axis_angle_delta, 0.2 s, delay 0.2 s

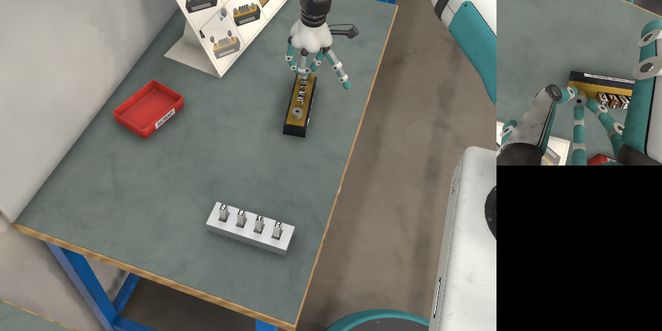R 503 -513 926, 0 0 -100, 61 79 0, 23, tips 0 -18 148, 113 -36 129, 11 16 148, -12 16 148, -113 -37 129. Base. Camera 305 443 1783, 21 -57 -80, -94 -35 0

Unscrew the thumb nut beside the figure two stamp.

position: 0.1 0.0 -0.1; rotation: 0.00 -0.01 1.00 47.3; gripper: 0.7; thumb: 0.0 0.4 -0.2; index: 0.0 -0.1 0.0; middle: 0.0 -0.2 -0.1; ring: 0.1 -0.1 -0.1; little: 0.0 0.0 0.0
base: 0.0 0.0 0.0
